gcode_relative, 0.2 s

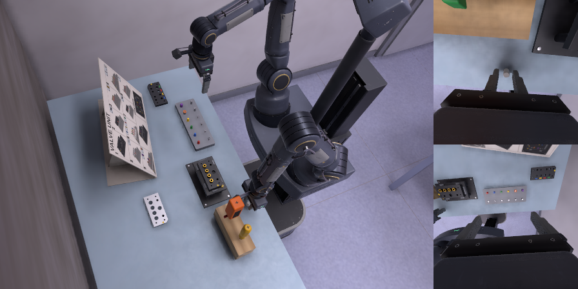R 358 -266 322, 0 0 -100, 0 -100 0, 110. L 298 160 25, 0 0 -100, -1 -100 0, 30. Base. Camera 773 490 1349, -30 -40 -86, -90 42 12

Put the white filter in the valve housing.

T2 G91 G1 X0.8 Y-0.2 Z-0.7 A0.0 B0.0 C0.0 S29.9
